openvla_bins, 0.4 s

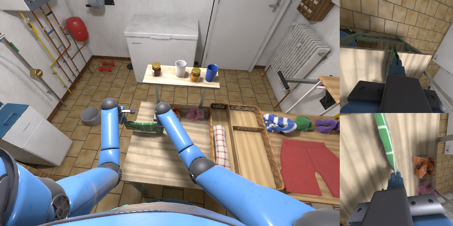R -50 66 904, -8 36 93, 10 -93 37, 2. L -283 48 918, 3 37 93, 9 -93 37, 2. Base. Head 6 54. Camera 918, 0 -58 -81

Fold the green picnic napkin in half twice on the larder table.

128 128 128 128 128 128 8 128 128 128 128 128 128 8 128 128 128 128 128
